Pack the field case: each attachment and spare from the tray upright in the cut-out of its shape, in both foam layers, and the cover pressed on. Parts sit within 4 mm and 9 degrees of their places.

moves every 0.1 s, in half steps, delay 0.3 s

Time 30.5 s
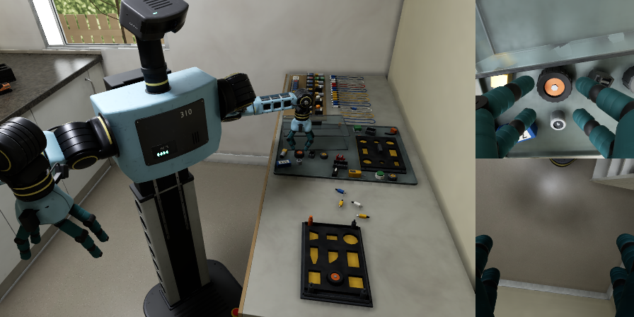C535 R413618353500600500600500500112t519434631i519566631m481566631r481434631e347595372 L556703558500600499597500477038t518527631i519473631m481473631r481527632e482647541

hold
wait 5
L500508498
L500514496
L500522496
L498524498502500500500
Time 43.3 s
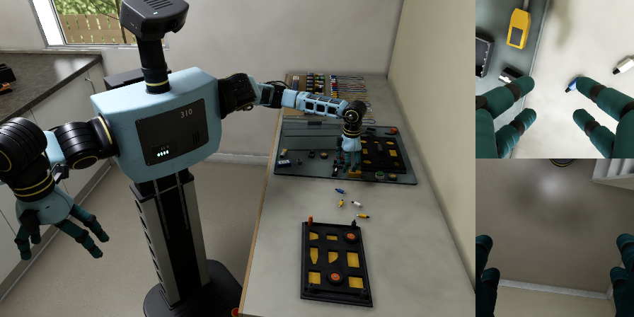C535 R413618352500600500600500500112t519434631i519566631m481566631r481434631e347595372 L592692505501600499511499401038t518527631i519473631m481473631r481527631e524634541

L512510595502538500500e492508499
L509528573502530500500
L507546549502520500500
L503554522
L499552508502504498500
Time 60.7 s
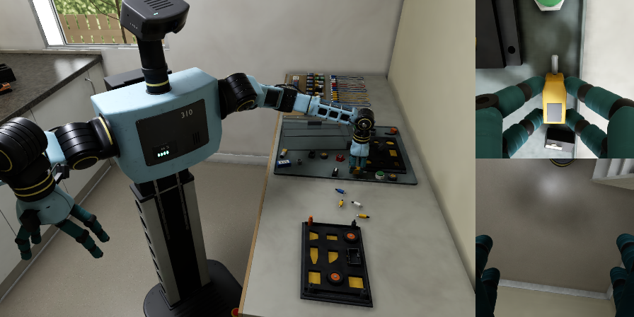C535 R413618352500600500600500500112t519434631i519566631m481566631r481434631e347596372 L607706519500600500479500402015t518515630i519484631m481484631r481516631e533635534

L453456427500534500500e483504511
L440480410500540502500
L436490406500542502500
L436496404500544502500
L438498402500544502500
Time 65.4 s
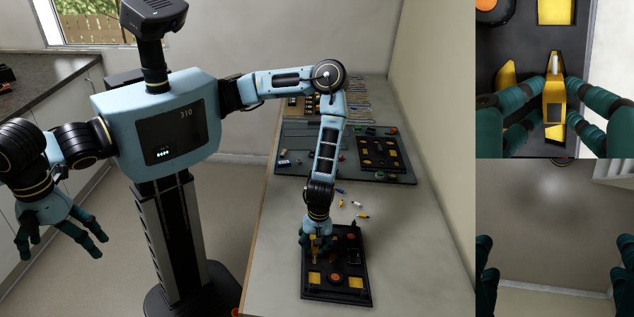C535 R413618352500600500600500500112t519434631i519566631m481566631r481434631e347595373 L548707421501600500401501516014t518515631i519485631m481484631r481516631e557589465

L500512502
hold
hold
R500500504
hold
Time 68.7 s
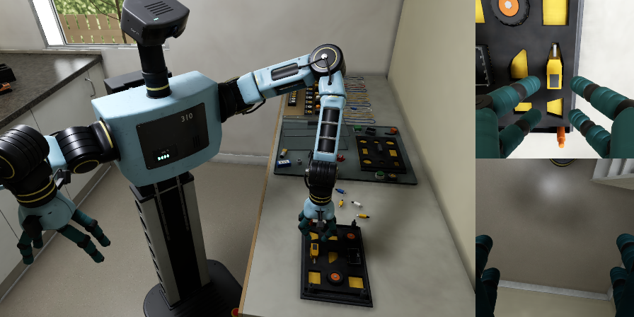C535 R413621352500600500600500500112t519434631i519566631m481566631r481434631e347598373 L548691421501600499401501516027t519521631i519479631m481479631r481522631e557584478

hold
hold
L502498502
L510494499498494500500e503508510
L527484492492486497500e508516525
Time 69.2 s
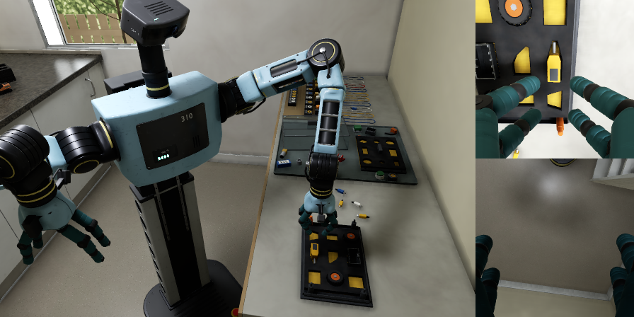C535 R413621352500600500600500500112t519434631i519566631m481566631r481434631e347598373 L548685421500600500401500516027t519521631i519479631m481479631r481522631e557582480

L549472483488474497500e513526543
L575458483482462495500e514536561
L605446489478446493500e513548579
L634436507475432490500e508560597
L660428539475416490500e499572608
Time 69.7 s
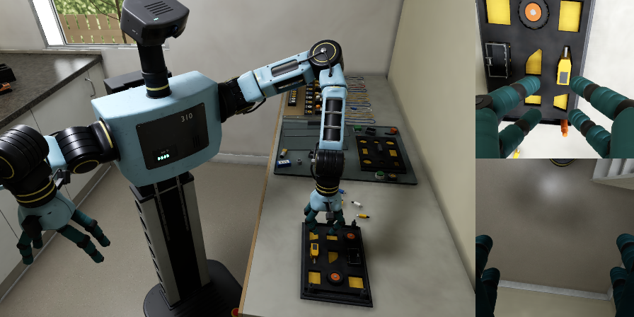C535 R413621352500600500600500500112t519434631i519566631m481566631r481434631e347598373 L554682419502600496400502506027t519521631i519479631m481479631r481522631e558584484

L681428582474400492500e488582617
L692436633476386494500
L688450691480374499500
L662474743484366505500e440602616
L624500785489362511500
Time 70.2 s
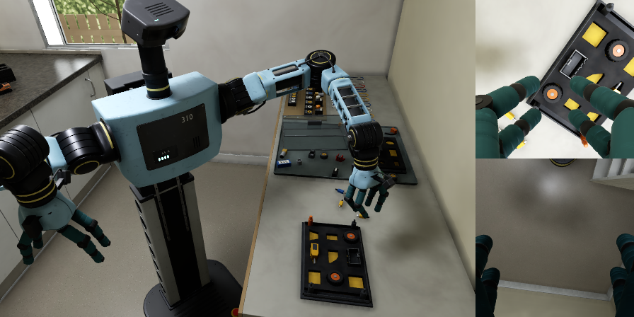C535 R413621352500600500600500500112t519434631i519566631m481566631r481434631e347599373 L586667426514597481414503449027t519521631i519478631m481479631r481522631e559598506

L577526816495360518500e414594595
L525546820497364522500
L474560807500372526500
L436566776502384528500
R496500500 L413564733502400528500e413552538
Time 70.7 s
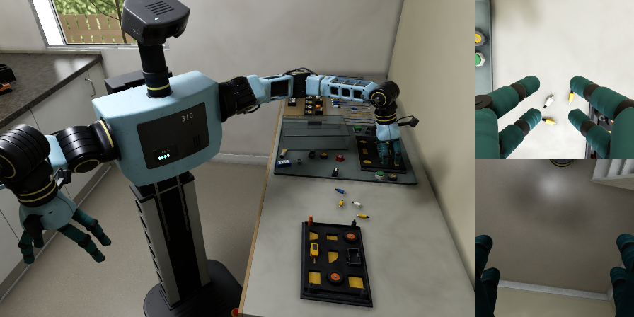C535 R413621353500600500600500500112t519434631i519566631m481566631r481434631e347598373 L616665482521597489497490401027t519521631i519478631m481479631r481522631e545620531

L408556682502418526500
L417544631503440522500e445532514
L443528580503462514500
L469514538503482508500
L489504513
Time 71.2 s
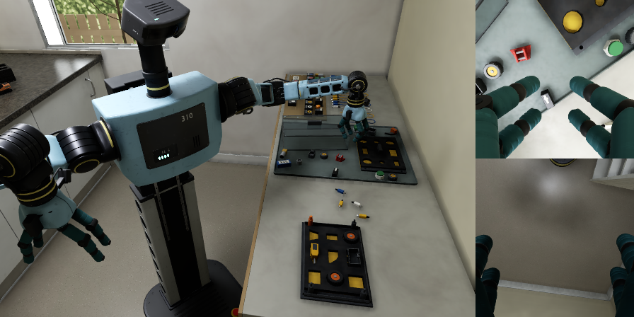C535 R413621353500600500600500500112t519434631i519566631m481566631r481434631e347598373 L601679536505600498570495429027t519521631i519478631m481479631r481522631e524634542

hold
hold
hold
L498510500
L498520498
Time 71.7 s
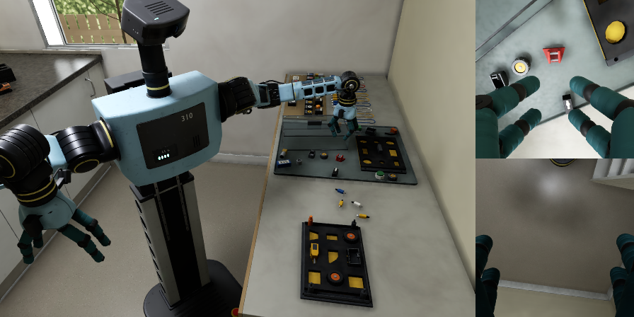C535 R413621353500600500600500500112t519434631i519566631m481566631r481434631e347598373 L596682543500600500578500437027t519521631i519478631m481479631r481522631e520636544

L498536498
L500546498
L498558500
L498562502500498498500
L496562502
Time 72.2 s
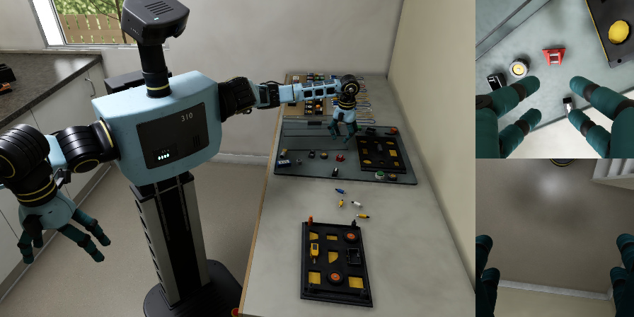C535 R413621353500600500600500500112t519434631i519566631m481566631r481434631e347598373 L596686543500600500578500437027t519521631i519478631m481479631r481522631e520637543

L496554500
L496546500
L498536500
L498528500
L500520500
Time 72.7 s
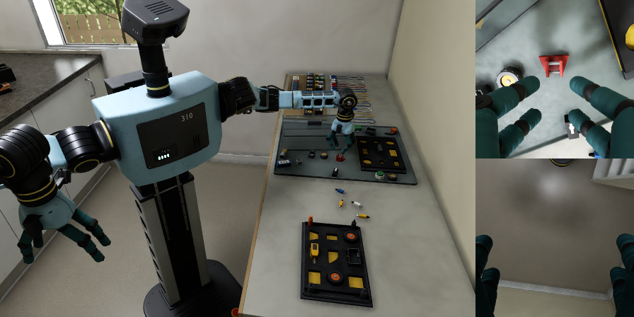C535 R413621353500600500600500500112t519434631i519566631m481566631r481434631e347598373 L596699543500600500578500438027t519521631i519478631m481479631r481522631e519640542

hold
hold
hold
L496506500
L496514500
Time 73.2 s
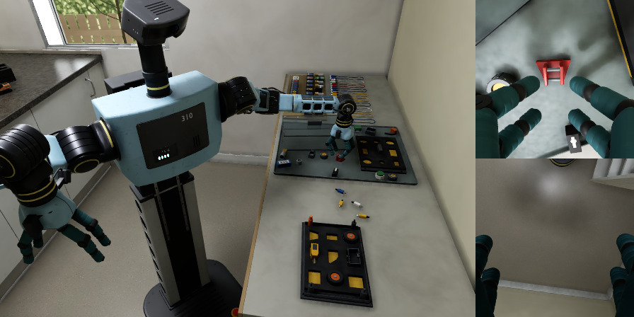C535 R413621353500600500600500500112t519434631i519566631m481566631r481434631e347598373 L596704543500600500578500438027t519521631i519478631m481479631r481522631e519641541

L496520500500500502500
L496522500
L498520500
L498520500
L498514500
L498510500
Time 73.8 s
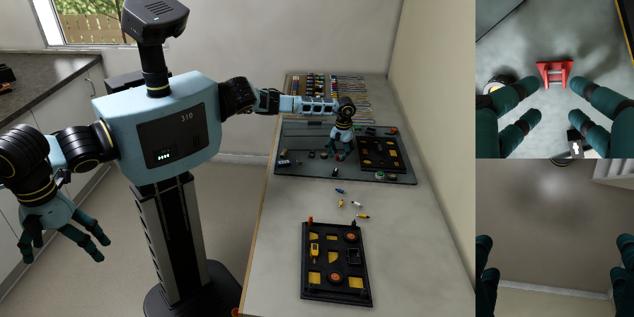C535 R413621353500600500600500500112t519434631i519566631m481566631r481434631e347598373 L595707543500600500578500438027t519521631i519478631m481479631r481522631e520642540

L498506502
hold
hold
hold
Lt500495500i500504500m500505500r500496500
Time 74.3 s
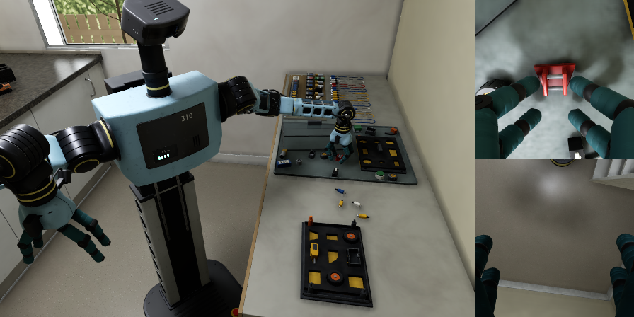C535 R413621353500600500600500500112t519434631i519566631m481566631r481434631e347598373 L595711543500600500578501438027t519521631i519478631m481479631r481522631e520643540

hold
Lt500495500i500504500
Lt500495500i500504500m500505500r500496500
Lt500500499i500499500r500496500
Lt500501500
Lt500496499i500504499m500503499
